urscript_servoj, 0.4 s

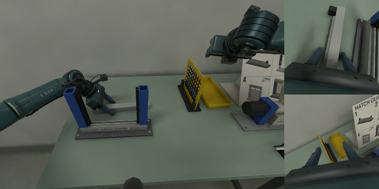R joints 106 60 -94 114 -130 80 76, 564 -306 268, 76 -25 -60, -31 -95 0, 70. L joints 67 32 -73 66 -78 66 -62, 576 108 17, 5 -59 -81, -100 -6 -1, 62. Torso joints 390. Base. Camera 114 -5 478, 76 -4 -64, -6 -100 0
servoj([1.8462, 1.0436, -1.6454, 1.9966, -2.2727, 1.3881, 1.3178]) # right
rq_move(93) # right
servoj([1.1676, 0.5532, -1.2779, 1.1599, -1.3699, 1.1458, -1.0816]) # left
rq_move(111) # left
set_torso([0.390])
set_base([0.000, 0.000, 0.0000])

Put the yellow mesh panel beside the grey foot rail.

rq_move(246) # left
set_base([0.000, 0.000, 0.0001])
